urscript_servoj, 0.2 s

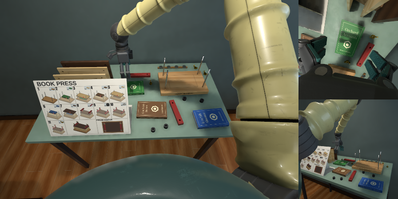R joints 121 15 38 93 -53 -52 -31, 792 -50 159, 0 0 -100, 99 -15 0, 112. Torso joints 680. Head -14 52. Camera 123 -19 722, 60 -15 -78, -25 -97 0
servoj([2.1177, 0.2583, 0.6637, 1.6168, -0.9220, -0.9140, -0.5445])
rq_move(0)
set_torso([0.680])
set_head([-0.2513, 0.9021])

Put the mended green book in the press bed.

servoj([2.1140, 0.2565, 0.6611, 1.6162, -0.9237, -0.9090, -0.5427])
